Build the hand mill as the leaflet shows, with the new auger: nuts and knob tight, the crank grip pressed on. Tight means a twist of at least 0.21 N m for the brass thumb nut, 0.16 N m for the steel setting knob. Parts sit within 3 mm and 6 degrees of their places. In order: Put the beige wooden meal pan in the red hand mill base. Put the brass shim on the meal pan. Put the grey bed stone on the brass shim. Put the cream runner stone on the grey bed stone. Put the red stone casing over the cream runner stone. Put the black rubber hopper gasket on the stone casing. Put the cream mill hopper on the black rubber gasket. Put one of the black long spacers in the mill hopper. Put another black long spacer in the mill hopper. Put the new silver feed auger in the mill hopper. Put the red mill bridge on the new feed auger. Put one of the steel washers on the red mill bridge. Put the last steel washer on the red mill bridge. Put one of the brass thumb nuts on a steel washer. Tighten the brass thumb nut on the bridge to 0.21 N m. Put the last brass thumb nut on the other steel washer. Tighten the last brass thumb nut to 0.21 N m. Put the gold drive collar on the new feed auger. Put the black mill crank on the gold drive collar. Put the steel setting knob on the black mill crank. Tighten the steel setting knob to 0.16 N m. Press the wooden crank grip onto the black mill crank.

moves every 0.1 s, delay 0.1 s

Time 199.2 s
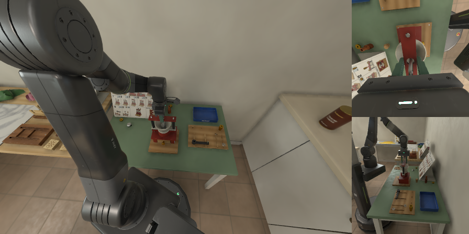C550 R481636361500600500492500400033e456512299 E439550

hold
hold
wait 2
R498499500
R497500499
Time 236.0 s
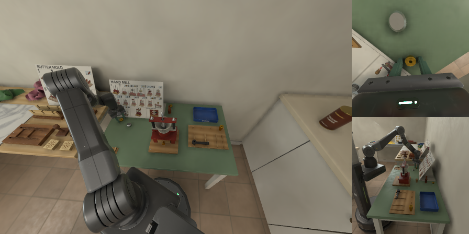C550 R388692401500600500430500428042e403563342 E439550

hold
R501499499500500500460
R501499499500500500460
R500499499500500500460
R500499499500500500470
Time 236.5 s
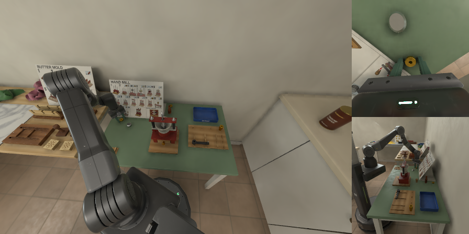C550 R388692401500600500430500428028e403563342 E439550

hold
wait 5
R501492499
R503483497500498500500
R512471491500489500500
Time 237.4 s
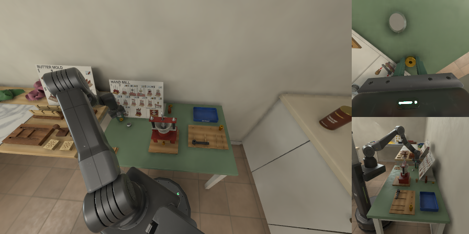C550 R389690401500600500431500428028e404560341 E439550

R522463485500479500500
R533458480500470500500
R540458477500464500500
R542458476500462500500
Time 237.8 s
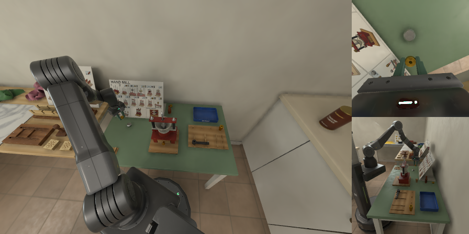C550 R400674394500600500460500408028e414543333 E439550

R541458476500462500500
R542457478500462499500
R543457479500463499500
R543459481499463499500
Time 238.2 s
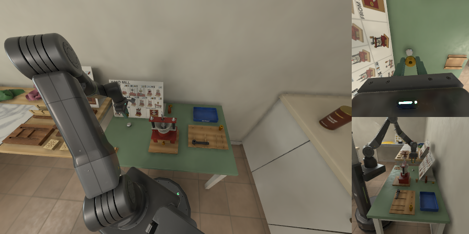C550 R418656385500600501517501401028e427527320 E439550

R543460481499464499500
R545462479500465500500
R547464477500465500500
R548467475500465499500
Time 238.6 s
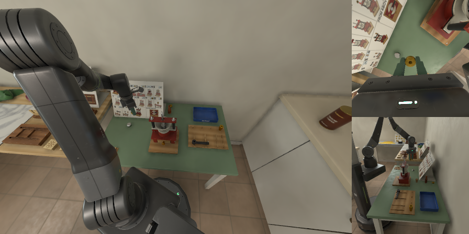C550 R437639376499600501565501424028e439516306 E439550

R547470475500467499500
R546476476500470499500
R542482478499473499500
R533489482499480499500
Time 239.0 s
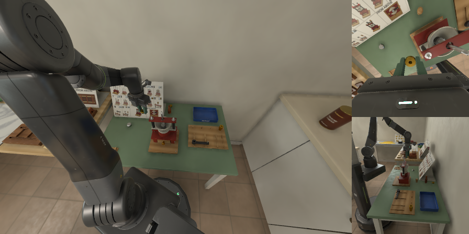C550 R457627366500600501593501463028e448510293 E439550

R522496487500487500500
R511503493500493500500
R503507497
R499506499
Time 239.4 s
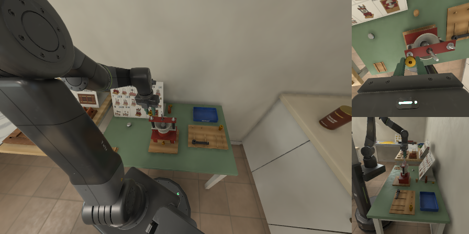C550 R465627361500600500598501480028e450509292 E439550

hold
hold
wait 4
R499500500
hold
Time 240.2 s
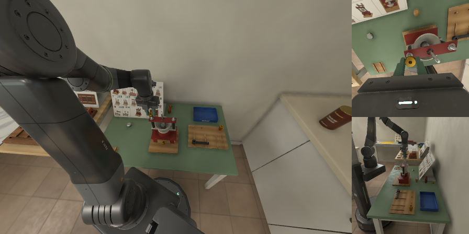C550 R465628361500600500598500480028e450510292 E439550

hold
hold
hold
R498500499
R497502500
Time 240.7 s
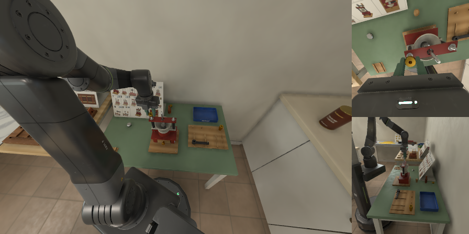C550 R465628361500600500598500480028e450510292 E439550

R498503500
R499504499
R500504499
R500505499
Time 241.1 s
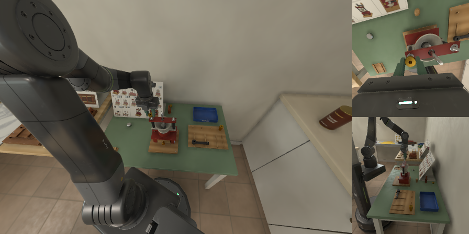C550 R464630362500600500598500480028e449510294 E439550

R500505499
R499505499
R499505499
R499505499
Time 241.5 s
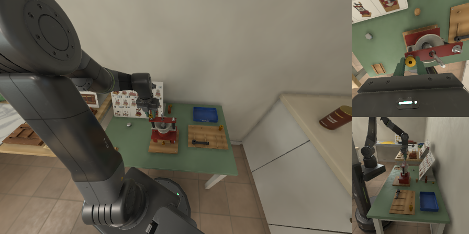C550 R464633362500600500598500480028e449511295 E439550

R500505499
R499504499
R499499499
hold
